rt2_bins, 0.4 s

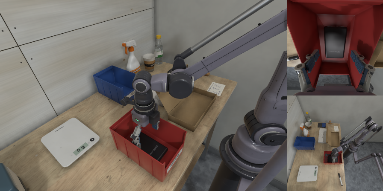R 302 167 87, 0 0 -100, 1 -100 0, 94. Camera 61 436 552, 53 -59 -61, -77 -63 -6

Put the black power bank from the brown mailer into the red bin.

0 128 128 194 128 128 128 15
